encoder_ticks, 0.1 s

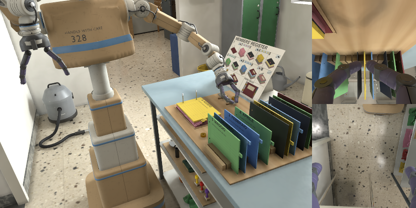R joints 126 8 -126 61 -84 45 45, 471 -216 393, 0 0 -100, 0 100 0, 126, tips 0 -74 146, 0 74 147. L joints 3 59 -14 72 -23 -3 -31, 475 569 88, 77 -2 -64, 1 100 -2, 7, tips 0 12 146, 0 -11 147. Torso joints 652. Base. Camera 1411 -105 679, -85 26 -46, 34 94 -10
3486,2135,619,2746,1095,2560,2556,126,0,-74,146,0,74,147,2083,2714,1884,2867,1790,2015,1696,7,0,12,146,0,-11,147,652,0,0,2048

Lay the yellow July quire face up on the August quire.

3486,2136,619,2747,1095,2560,2556,126,0,-74,146,0,74,147,2096,2706,1872,2860,1795,2002,1680,6,0,12,145,0,-12,147,652,0,0,2048
